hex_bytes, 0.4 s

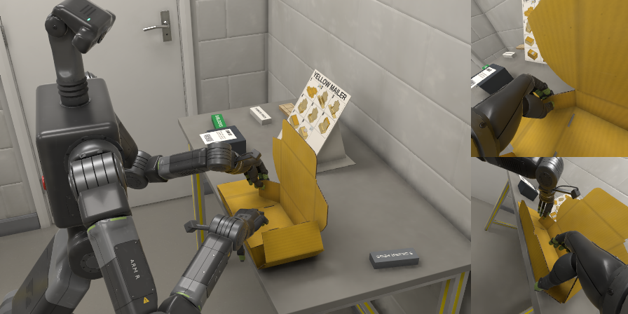R 5 919 1117, 16 94 30, 27 -33 90, 93, tips 15 -7 124, 21 100 126, 4 101 126, -12 101 122, -27 97 106. L 57 952 1410, 40 92 -3, -35 12 -93, 0, tips 14 -46 122, 23 -56 124, 3 -60 124, -13 -55 122, -28 -57 110. Base. Camera 1802, -1 51 86, 100 3 0

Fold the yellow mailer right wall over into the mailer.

78C7A47C8855A4372E085800800800800800800800800800800800800800800800804800804800800800FFF800800800800800800800800800800800800800800800800800800
